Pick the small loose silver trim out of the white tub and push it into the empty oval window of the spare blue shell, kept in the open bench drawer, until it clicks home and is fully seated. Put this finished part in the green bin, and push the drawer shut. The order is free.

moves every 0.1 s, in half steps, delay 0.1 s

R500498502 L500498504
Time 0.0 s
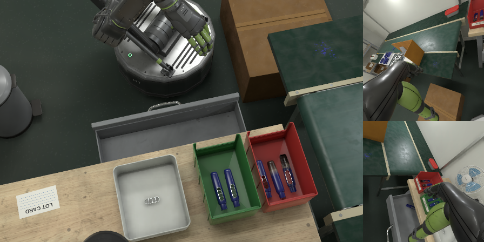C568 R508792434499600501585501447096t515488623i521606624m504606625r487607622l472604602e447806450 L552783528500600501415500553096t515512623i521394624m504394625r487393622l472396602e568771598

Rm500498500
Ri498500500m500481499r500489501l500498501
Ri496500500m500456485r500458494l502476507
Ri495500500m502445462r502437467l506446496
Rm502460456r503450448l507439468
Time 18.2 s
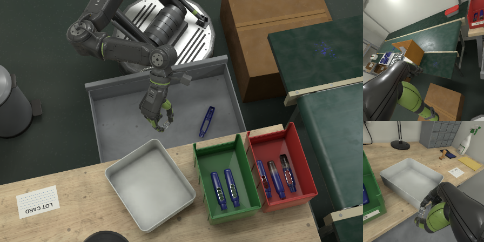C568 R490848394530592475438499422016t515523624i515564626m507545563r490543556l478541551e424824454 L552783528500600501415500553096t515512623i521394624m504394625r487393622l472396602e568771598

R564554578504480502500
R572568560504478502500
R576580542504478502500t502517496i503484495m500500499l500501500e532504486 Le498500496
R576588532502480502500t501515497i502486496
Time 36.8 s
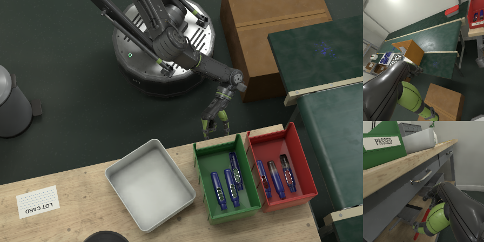C568 R531906401518556419409478465037t515511625i515583625m506544574r490540566l479539559e491837456 L552783528500600501415500553096t515512623i521394624m504394625r487393622l472396602e568771598

R500496504
hold
hold
hold
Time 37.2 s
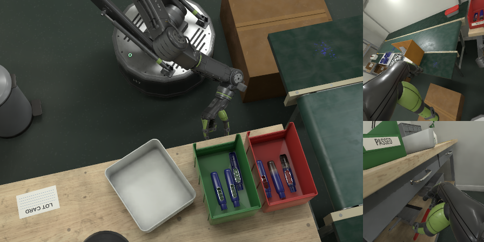C568 R531906401518556419409478465038t515510625i515583625m506544574r490540566l479539559e491837456 L552783528500600501415500553096t515512623i521394624m504394625r487393622l472396602e568771598

hold
hold
hold
hold
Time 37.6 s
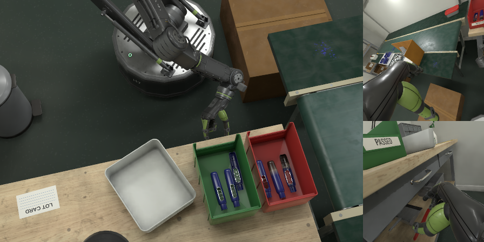C568 R531906401518556419409478465038t515510625i515583625m506544574r490540566l479539559e491837456 L552783528500600501415500553096t515512623i521394624m504394625r487393622l472396602e568771598

hold
hold
hold
hold
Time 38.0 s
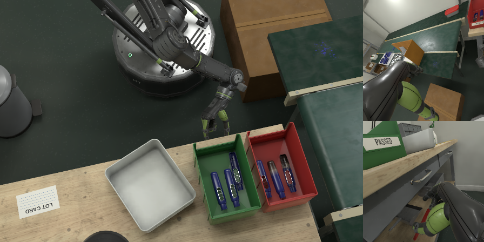C568 R531906401518556419409478465038t515510625i515583625m506544574r490540566l479539559e491837456 L552783528500600501415500553096t515512623i521394624m504394625r487393622l472396602e568771598

done
